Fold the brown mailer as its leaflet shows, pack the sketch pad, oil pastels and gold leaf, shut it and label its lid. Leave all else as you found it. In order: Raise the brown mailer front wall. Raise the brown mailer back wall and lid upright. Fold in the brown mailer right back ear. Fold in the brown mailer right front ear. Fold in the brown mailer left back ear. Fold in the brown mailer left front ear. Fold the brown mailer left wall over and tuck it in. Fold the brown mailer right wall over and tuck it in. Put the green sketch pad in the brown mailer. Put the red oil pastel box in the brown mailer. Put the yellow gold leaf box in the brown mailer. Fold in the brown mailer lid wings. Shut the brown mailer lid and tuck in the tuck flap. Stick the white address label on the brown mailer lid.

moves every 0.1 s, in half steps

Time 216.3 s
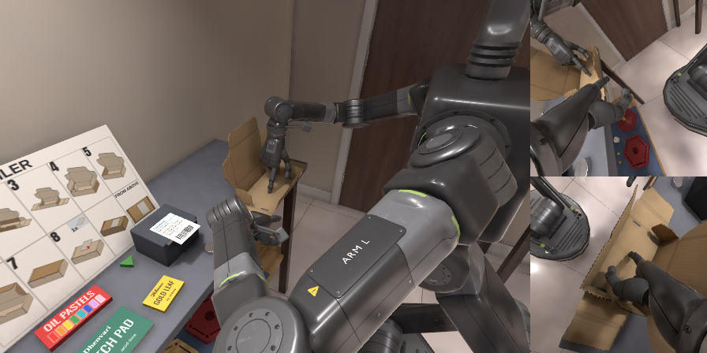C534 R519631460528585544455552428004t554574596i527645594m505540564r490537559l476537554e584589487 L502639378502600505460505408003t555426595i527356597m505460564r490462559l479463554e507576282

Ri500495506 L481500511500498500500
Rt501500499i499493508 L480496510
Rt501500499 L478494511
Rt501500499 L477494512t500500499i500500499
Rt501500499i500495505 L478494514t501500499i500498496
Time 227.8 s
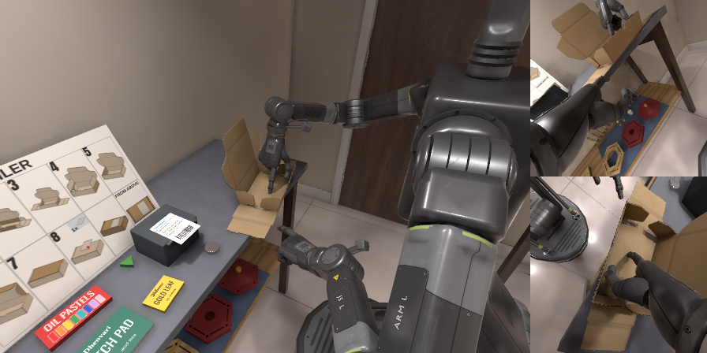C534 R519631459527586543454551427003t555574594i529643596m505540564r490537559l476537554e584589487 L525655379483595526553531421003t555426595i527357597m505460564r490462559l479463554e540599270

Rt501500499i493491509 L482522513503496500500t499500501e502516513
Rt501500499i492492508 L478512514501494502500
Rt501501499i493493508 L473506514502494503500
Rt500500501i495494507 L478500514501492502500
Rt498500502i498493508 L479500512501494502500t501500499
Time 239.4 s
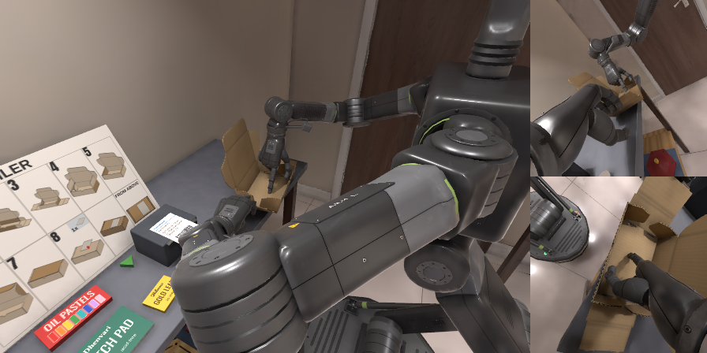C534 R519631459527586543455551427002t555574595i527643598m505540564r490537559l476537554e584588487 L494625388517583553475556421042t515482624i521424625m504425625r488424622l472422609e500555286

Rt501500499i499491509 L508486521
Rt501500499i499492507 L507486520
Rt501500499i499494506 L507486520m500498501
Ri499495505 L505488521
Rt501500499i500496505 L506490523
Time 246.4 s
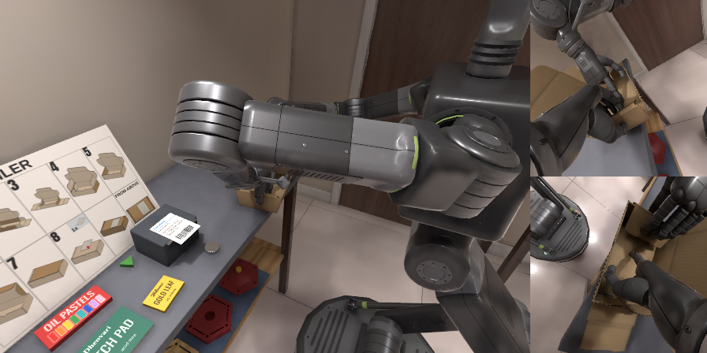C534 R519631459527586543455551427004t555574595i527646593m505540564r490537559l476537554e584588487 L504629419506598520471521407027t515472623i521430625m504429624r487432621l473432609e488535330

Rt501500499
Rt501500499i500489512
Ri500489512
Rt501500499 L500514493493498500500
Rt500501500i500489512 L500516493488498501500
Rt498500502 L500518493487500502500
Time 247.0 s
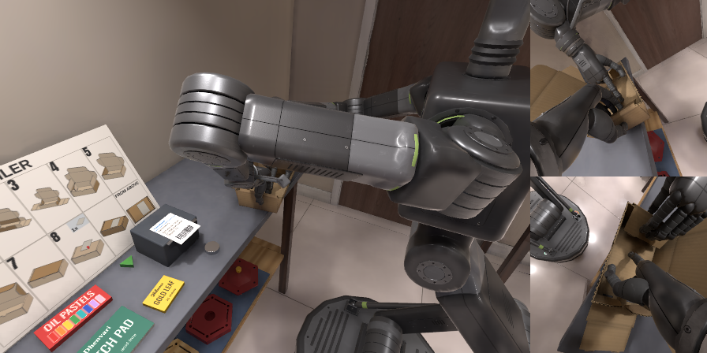C534 R519631459527586543455551427003t557574594i527645595m505540564r490537559l476537554e584588487 L504629418505598517471518406027t515471623i521430625m504428625r487431621l473432609e489534331

Ri499489512 L500520493485500503500t500498500i500503500r500501500
Ri499489511 L499522491484500505500
Rt499499501i499490510 L497522490482498503500
Ri500491510 L497524490r500501500
Ri500489511 L499524488488498501500
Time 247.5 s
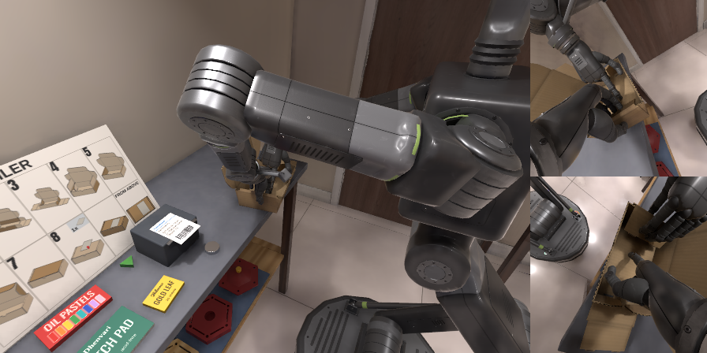C534 R519631459527586543454551427004t554574596i527645595m505540564r490537559l476537554e584588487 L504629419503599510471511405027t515471623i521429625m504427624r487431621l473432609e491528338

Lr500501500
Rt501500499i501490511
Ri501489511
hold
Rt501501499i501491510
Ri501490510 L498526487490500500500
Rt501501499i500491510 L497528485487500502500
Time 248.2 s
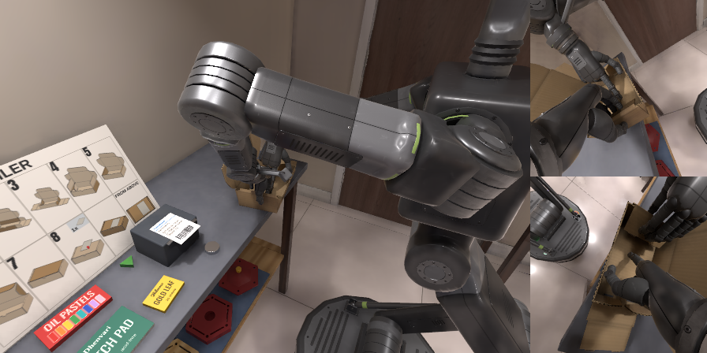C534 R519631459527586543454551427003t556574594i527645596m505540564r490537559l476537554e584588487 L504629419502600509470509405028t515470623i521429625m504427624r487430621l473432609e491527339

Rt501500499i500493508 Lr500501500
Rt501500499i500493507 L497528485
Rt501500499i500496504 L497528485492498499500
Rt500500501i500497503
Rt498500502i500494506
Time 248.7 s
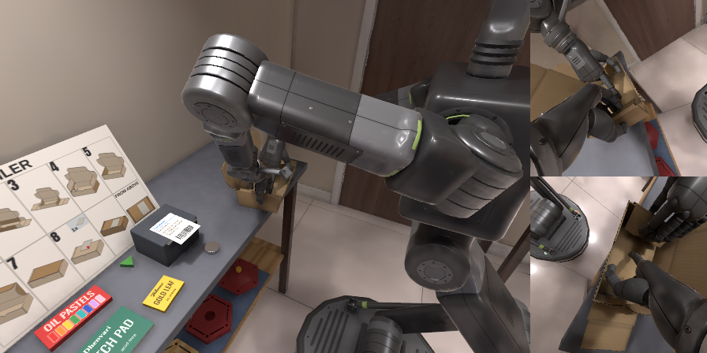C534 R520631460527586544454551427004t557574594i527646593m505540564r490537559l476537554e584588487 L504629419501600507470507405028t515470623i521428625m503426624r487430621l473432609e492525341

Ri500491510 Lr500501500
Rt498499502i500489512
Ri500491511
Ri500491510
Ri500489511 L498524487494498499500
Rt500500499i500489512 L497518490496498498500
Rt501500499i500488512 L500514493499498498500
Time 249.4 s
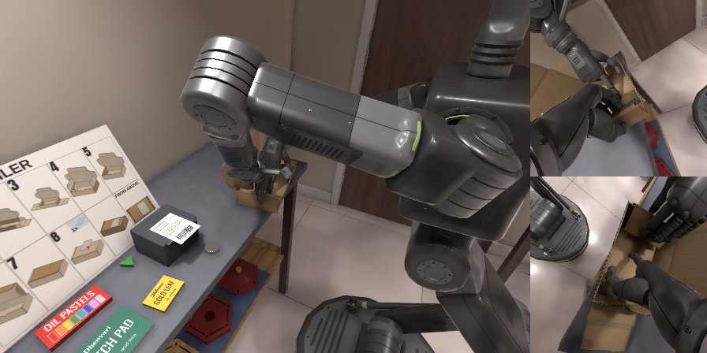C534 R519631459527586543454551427004t554574596i527645596m505540564r490537559l476537554e584588487 L504629418502600507470508405028t515470623i521428625m504426625r487429622l473432609e491526341

L501508494500500497500
Rt501501499i500490511 L500506497500500497500
Ri500489511
Rt501501499i499490510 Lm501504500
Rt501500499i498494506 L501506494
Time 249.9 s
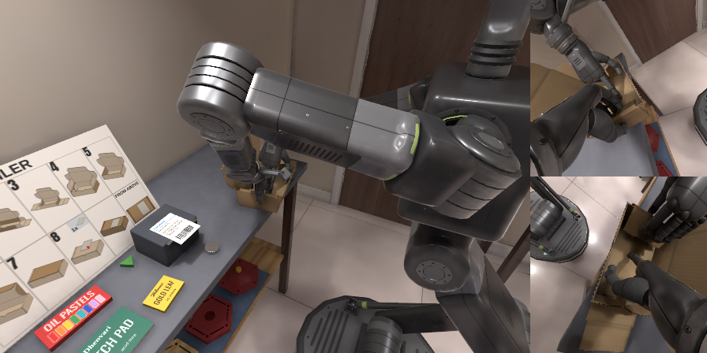C534 R519631459527586543455551427002t556574594i527644597m505540564r490537559l476537554e584588487 L504629419503600509470510405028t515471624i521429625m504427625r487430621l473432609e491527339

Rt501500499i498495505 Lm500503500
Rt501500499i497495505 Li500503500m500502500
Rt500500501 L501504494502498499500t500499500i500501500m500501500
Rt498499502i497493508 L501502494505498496500t500501500i500499500m500499500r500499500l500499500
Ri497491510 L501500494509500496500
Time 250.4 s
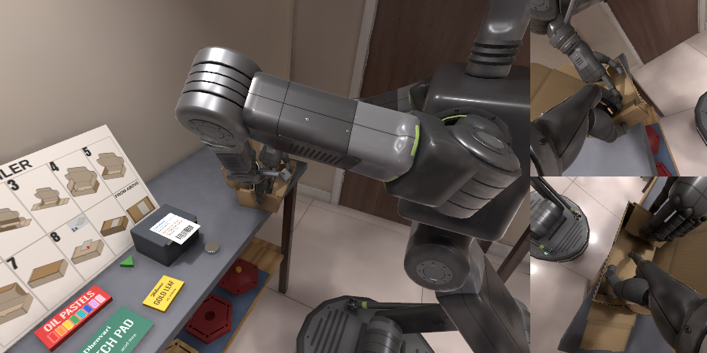C534 R519631459527586543455551427004t556574595i527645595m505540564r490537559l476537554e584588487 L504629419504599511471512405030t515472624i521428625m504426625r487430622l473432609e490528337

Rt498499501i497489511 L502496496512502496500e488536459
L502494496514500495500i500501500
Rt499500500i498489511 L502492496515500494500t500499500
L500492497518500494500m500501500
L500494497518500494500i500502500
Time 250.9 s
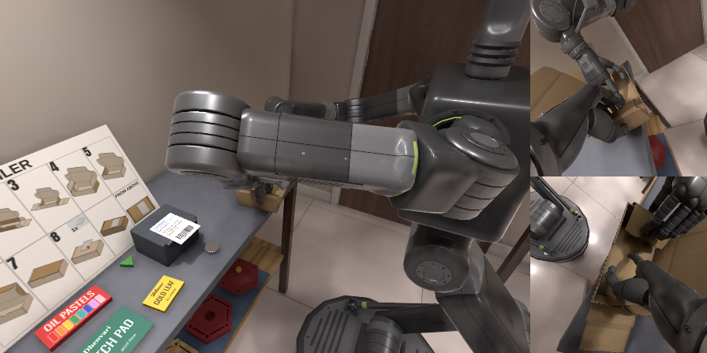C534 R519631459527586543455551426003t554574595i527644597m505540564r490537559l476537554e584588488 L504627418508597524472525407032t515474624i521427625m504426626r487429622l473431609e488537327

Rt501500499 L500496497518500494500
Ri499490510 L500496497518500494500t501497499
L500496497516500495500i500502499
Rt501501499 L499496498510500497500t501496499
L500496500506500498500t501496499i500502499
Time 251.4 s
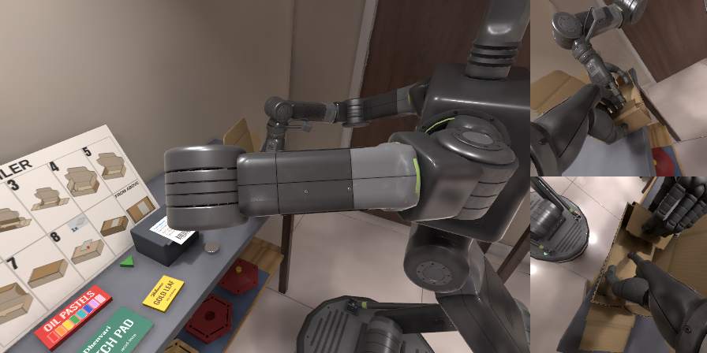C534 R519631459527586543455551427003t555574594i527643597m505540564r490537559l476537554e584588488 L504627418511593535473537411031t515474624i521429625m504427625r487429622l473431609e488547317

Rt501501499i498491509 Lt500495499
Rt501500499 Lt500495499
Rt501500500 Li500501500
Rt501500500i497491509 Lt500495499
Lt500495499
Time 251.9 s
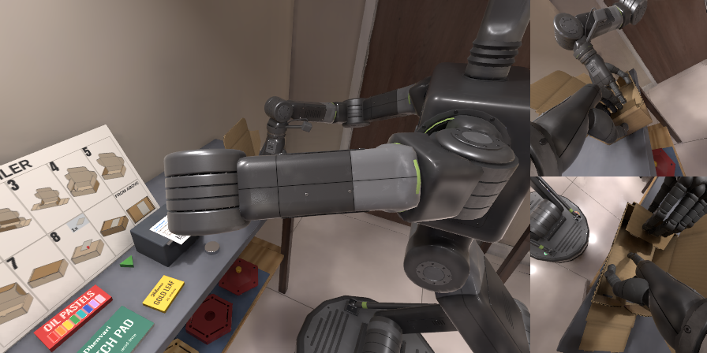C534 R519631459527586543455551427002t557574593i527643597m505540564r490537559l476537554e584588488 L504627418511593536473537411030t515473624i521429625m504427625r487429622l473431609e488548316

Rt498499502 Lt500495499
L503498500t500495499i500501500
Lt500495499
Rt499500501 Lt500495499
hold
Ri498491509
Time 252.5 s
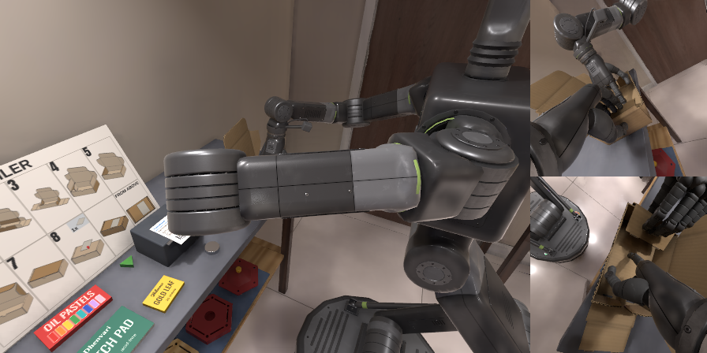C534 R519631459527586543455551426003t554574596i527643597m505540564r490537559l476537554e584588488 L504626418511593536473537411029t515472623i521428625m504427625r487429622l473431609e488548316

Li500501501
R506506508t501500499
R505498506 Li500502500
R503484508t501500499
R502472506t501500499i499493507
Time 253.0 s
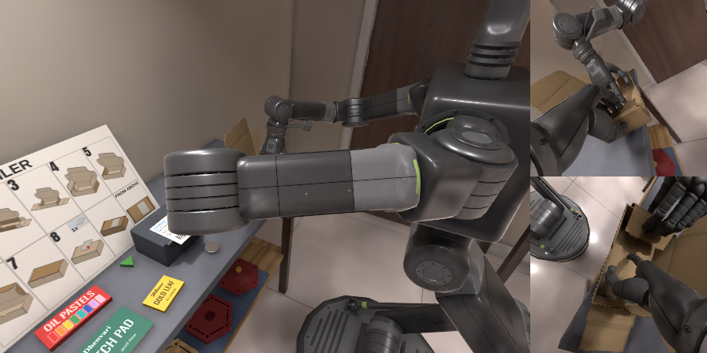C534 R519630459528585544455552427001t555574595i525639601m505540564r490537559l476537554e584588488 L504626418512593536473537411027t515470623i521428626m504427625r487429622l473431609e488548316

R500462503i501499501 L503500500
R498456501t501501499i502506494 Lt500498500
R503458500501500502500i501507493
R514466499497500502500t501501499 Lt500499500i500502499
R524470500494500505500t500499500
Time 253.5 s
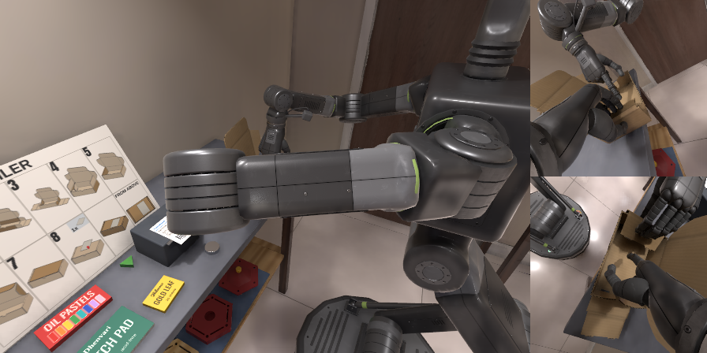C534 R520621460528585545455553428002t556575594i527643598m505540564r490537559l476537554e582584489 L504626418511593536473537411027t515470623i521428625m504427625r487429622l473431609e488548316

R530472498491500504500t498499502i500501499
R531474495492500506500t498499502 Lt501500500
R531480488492500503500t498500501
R531484482t499500501
R532490477e516486515
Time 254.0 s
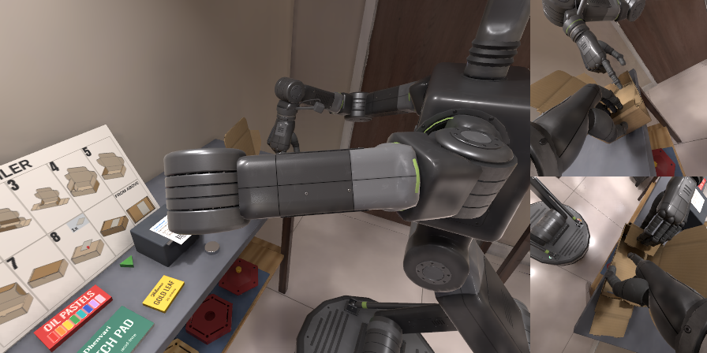C534 R526616458525588540454547425003t554574595i527644597m505540564r490537559l476537554e588584492 L504626418511593536473537411028t515471624i521429625m504427625r487429622l473431609e488548316

R534492473500500500500 Lt500501500
R536492471
R533496467t501500499
R527502466 Li500501500
R520510463t501500499
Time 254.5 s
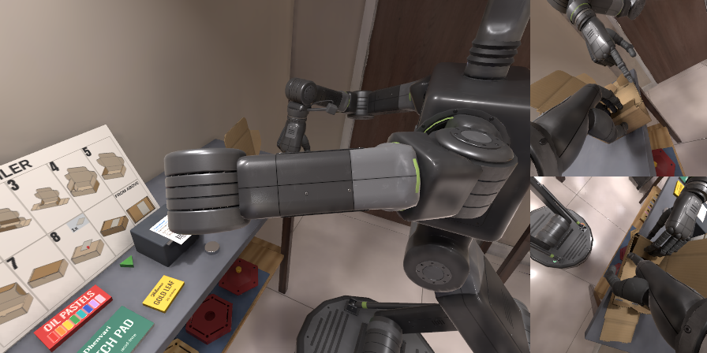C534 R534615451525588540454547425003t555574595i527644597m505540564r490537559l476537554e590583494 L504627418511593536473537411029t515472624i521429625m504427625r487429622l473431609e488548316

R516516461t501500499
R510520466t501500499
R503526470
R497526482t501500499
R495524489
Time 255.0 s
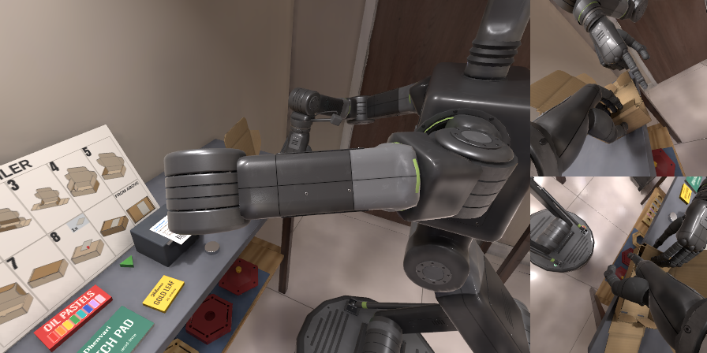C534 R535621444525588540454547425003t556574594i527644597m505540564r490537559l476537554e589587491 L504627418511593536473537411029t515472624i521429625m504427625r487429622l473431609e488548316

R493516497t501501499
R496508498t500501500
R496500501t498500502 Lm500500499
R493498500
R491496501t498499502
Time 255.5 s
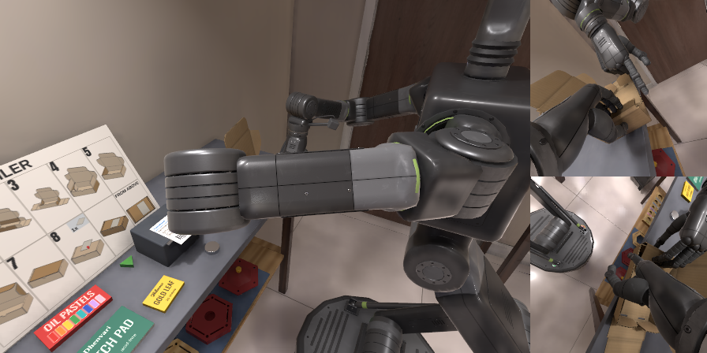C534 R534623444525588540454547425002t555574595i527644597m505540564r490537559l476537554e589588490 L504627418511593536473537411029t515472624i521429625m504427625r487429622l473431609e488548316

R491496504 Lm500501501
R494498505 Lm500502501
R492498503
R491498501 Li500501501m500502500
R491498504t501500499 Lm500502500
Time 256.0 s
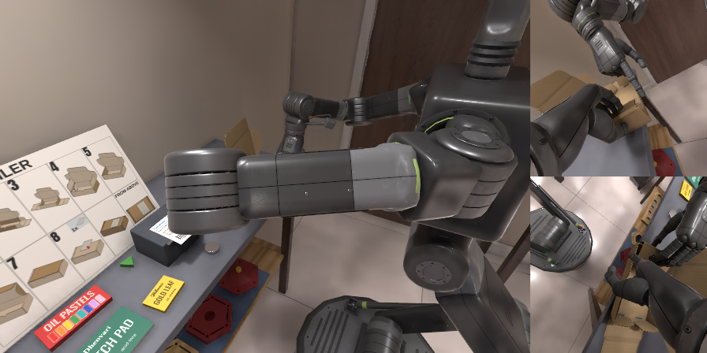C534 R531623444525588540454547425003t554574596i527644597m505540564r490537559l476537554e587588490 L504626418511593536473537411028t515472624i521429625m504428626r487429622l473431609e488548316

R492498503i500501498 Lm500503499
R496496501t501500499i500502496
R497496500t501500499i499502496 Li500500499
Ri498501498
Rt501500499i497500501
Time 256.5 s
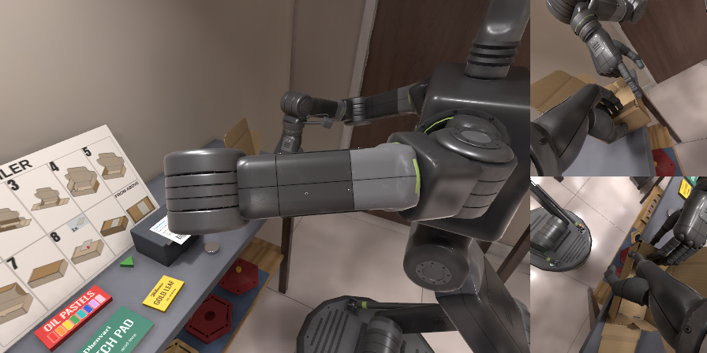C534 R530622445525588540454547425004t556574594i527645594m505540564r490537559l476537554e586587489 L504627418511593536473537411028t515472624i521429625m504429625r487429622l473431609e488548316

Rt501501499i497496506 Lm501502500
hold
Ri499496506
Rt498499502i501498503
R503498500i502500500 Li500501500
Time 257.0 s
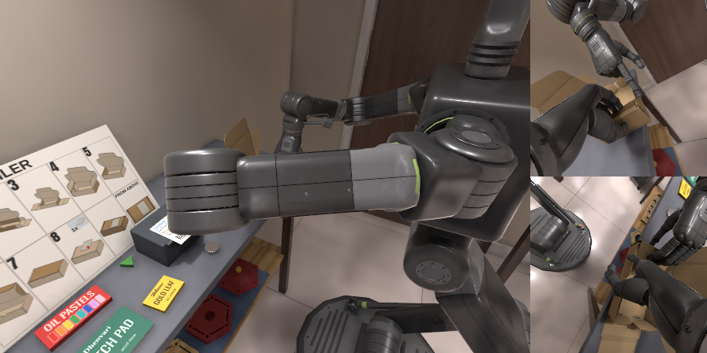C534 R530622445525588540454547425001t556575594i525641601m505540564r490537559l476537554e586587489 L504627418511593536473537411028t515472624i521429625m504429625r487429622l473431609e488548316

Ri502502497
Rt499500501i501504494 Lm500502500
R503498500i500505494
hold
Ri500505494 Lm499502499
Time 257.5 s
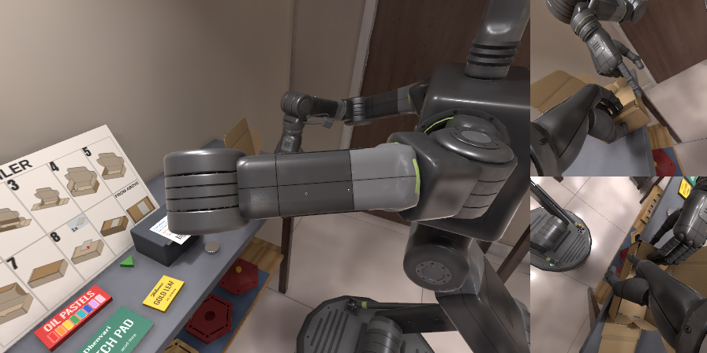C534 R530622445525588540454547425002t554574596i527642599m505540564r490537559l476537554e587587490 L504627418511593536473537411027t515472624i521429625m504429626r487429622l473431609e488548316

R504498499t501500499
R514492502i500502497
R524486505498500501500t501500499i500501498
R523470518494500505500t501500499i500499501
R515456531490500507500t501500499i500498503
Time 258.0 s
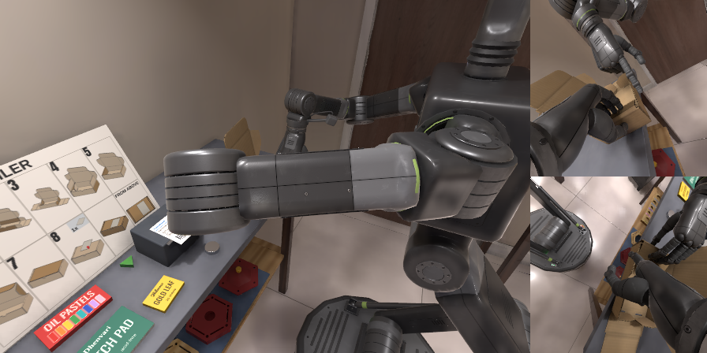C534 R533620446524589539453546424004t555574595i527646594m505540564r490537559l476537554e590587492 L504627418512593536473537411028t515472624i521430625m503429625r487429622l473431609e488548316

R505448541487500509500t501500499 Lm501502500
R499448543486500508500
R487454547486500508500t501501499i500500499
R476460552487498507500i500501498
R469466557487498507500t500500501i500502497
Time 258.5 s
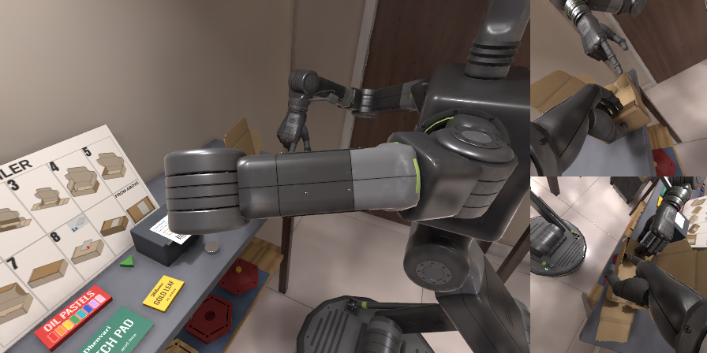C534 R531609456518594529451534420002t557575593i527643598m505540564r490537559l476537554e596582497 L504627418511593536473537411027t515472624i521430625m504430625r487429622l473431609e488548316

R466468559489498508500t498499502i500504495
R468466558489498508500
R469466557490498507500t498499502
R471466556489498505500i501500500
R468464555490498507500t499500500i500499501 Lm500501499
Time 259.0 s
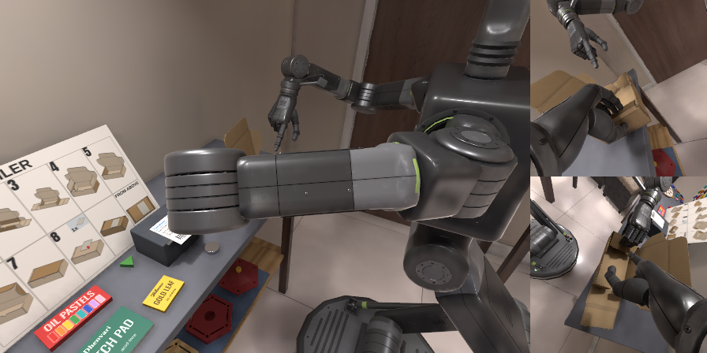C534 R523602470512597520451523416005t554574596i527646594m505540564r490537559l476537554e595578498 L504627418511593536473537411027t515472624i521430625m504430625r487429622l473431609e488548316

R469466557489498508500 Lt499499499
R471466558489498508500t501500499i500499501
R469474557489498508500i500498502
R464478556489498508500 L502498499t500499500m499501500
R461488555489498508500t501500499
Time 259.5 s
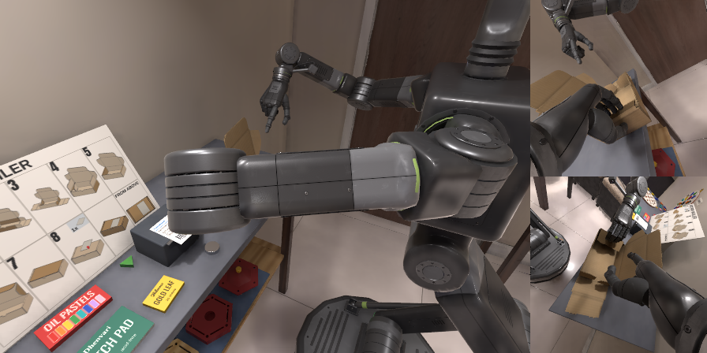C534 R515596483506599510451512414003t555574595i527643597m505540564r490537559l476537554e591574498 L504627418511593536473537411028t515472623i521430625m504429625r487429622l473431609e488548316

R459492557487498507500
R457494556487498507500t501501499
R452492557490500507500
R443498544495498506500t501501499 Li500501500
R436506527498498504500t501500499 Lt500499500m501501500
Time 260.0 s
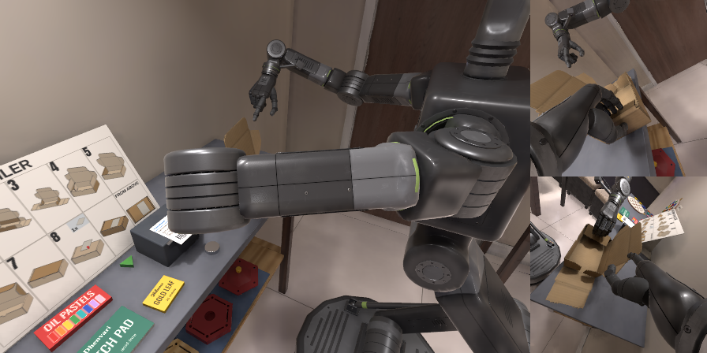C534 R503594496501600500452501412002t556575594i527643597m505540564r490537559l476537554e580567494 L504627418511593536473537411027t515472623i521430625m503429625r487429622l473431609e488548316

R437514501498494501500t500499500
R445516483501492502500t498499502
R462516471503490500500 Lt501499500m500501500
R478512469503492500500
R494506477501494502500t498500501
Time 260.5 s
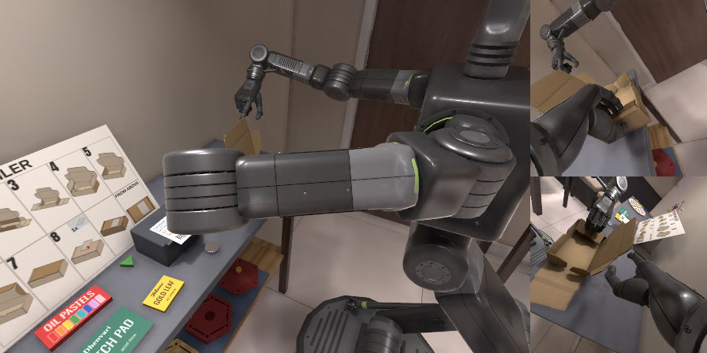C534 R492598493500600500457500409003t555574595i527643597m505540564r490537559l476537554e567561485 L504627418511593536473537411027t515472623i521430625m504429625r487429622l473431609e488548316

R503502488501494502500t499500501 Lm500501500
R510500493500492500500
R513500493500490500500
R513500491500490500500t501500499
R514498492500490500500
